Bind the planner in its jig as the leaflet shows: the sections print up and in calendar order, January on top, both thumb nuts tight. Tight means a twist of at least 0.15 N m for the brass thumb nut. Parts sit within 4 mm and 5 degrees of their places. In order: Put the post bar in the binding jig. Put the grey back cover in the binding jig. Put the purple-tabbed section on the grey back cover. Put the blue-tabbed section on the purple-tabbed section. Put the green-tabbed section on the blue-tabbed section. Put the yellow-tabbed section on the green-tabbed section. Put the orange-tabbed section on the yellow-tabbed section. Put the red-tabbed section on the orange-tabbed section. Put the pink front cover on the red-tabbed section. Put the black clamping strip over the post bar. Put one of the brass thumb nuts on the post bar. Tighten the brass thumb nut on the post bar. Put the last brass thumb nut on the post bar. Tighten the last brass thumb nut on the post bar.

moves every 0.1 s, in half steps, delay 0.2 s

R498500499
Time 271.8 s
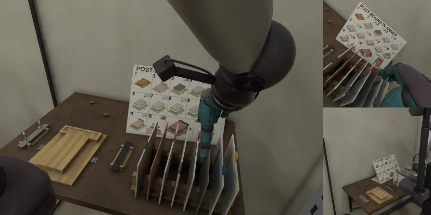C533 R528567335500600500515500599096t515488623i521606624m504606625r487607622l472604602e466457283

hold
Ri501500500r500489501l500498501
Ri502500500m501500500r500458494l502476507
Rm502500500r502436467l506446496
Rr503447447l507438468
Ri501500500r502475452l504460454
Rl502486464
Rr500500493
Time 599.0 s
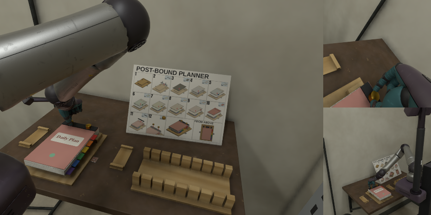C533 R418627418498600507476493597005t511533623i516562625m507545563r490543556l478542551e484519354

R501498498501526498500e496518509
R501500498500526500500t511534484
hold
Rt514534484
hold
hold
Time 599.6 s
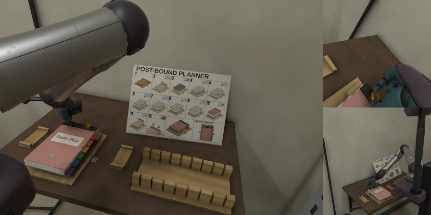C533 R417627418499600507487493599005t510533623i517562625m507545563r490543556l478542551e484521355

R501498498500500500500t515534483
hold
hold
hold
Rt514530487i505469485
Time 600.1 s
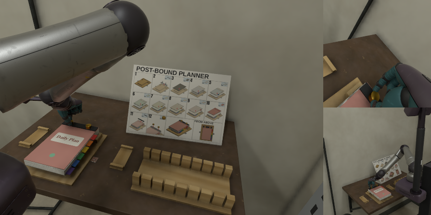C533 R417627418499600507488493599005t511533623i517562625m507545563r490543556l478542551e484521355

Rt506513496i501486495
Rt500499500i500501500
Rt500497500i500503500
Rt500496500i500504500
Rt503489500i500510500m500499504r500498503l500499503
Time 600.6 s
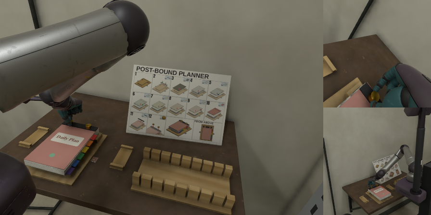C533 R417627418499600507488493599009t510530624i516564626m507545563r490543556l478542551e484521355

Rt503490501i499510500m500500506r500497504
Rt503493501i499506500m500500506r500498506l501498506
Rt502498501i499501500m500500506l500499504
Rm500499505r500500502l500500503
Rt501501500i500499500m500499504r500500502l500500502
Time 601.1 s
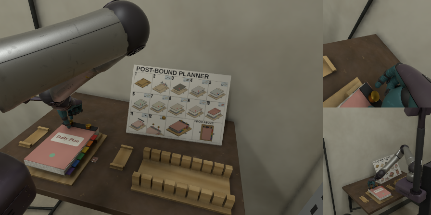C533 R417627418499600507488493599024t514520624i515574626m507544570r490541562l478540556e484521355

Rr500500502
hold
Rr500500502l501500501
Rr500500502
hold
Rl500499501
Ri500499500
R501498498500490500500
R503498497501474498500
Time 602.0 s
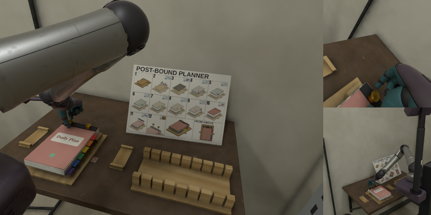C533 R417627418499600507488493599022t515521624i515573626m507543574r490541566l479539559e484521355

R505498498501462498500t501501500i500499500
R503498497500454500500t501502500i500498500
R502498496500454500500t500505499i500495499
R501496498500452500500t500502500i500498500m499500501
R501498498500452500500
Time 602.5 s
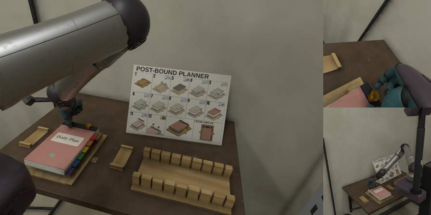C533 R418627418498600507466493594019t515523624i515570626m507543574r490541566l478539560e484517353

R501496498500452500500
R502498496500464500500
R502498496499478502500
hold
hold
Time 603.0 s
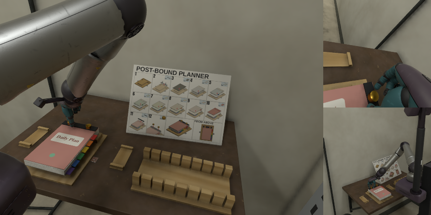C533 R418627418497600506442493581018t515524624i516570626m506543574r490541566l478539560e482512353

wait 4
R498498499
hold
hold
hold
R500500500
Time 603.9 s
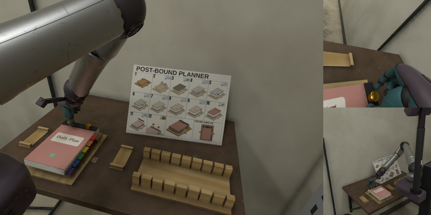C533 R418627418496600506441493580018t515524624i516570626m506543574r490541566l478539560e482512354

R500502500501500498500t500505500i500494500
hold
Ri500494500
Rt500505500i500494500
Rt500505500i500494500
Ri500498500
Rt500502499i500495498
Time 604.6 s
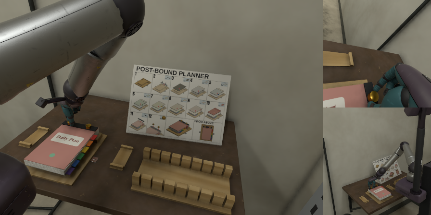C533 R418627418496600506441493580009t515529625i516564626m506543574r490541566l478539560e482512354

Rt500507498i501490497m500500498r500500499l501500499
Rt501512496i502485495m501500497r500500497l501500497
Rt501513496i503485495
Rm500500497r500500497
Rm500500497r500500497l501500497
Rm500500497
Rt501516495i502482494m500500497r500500497
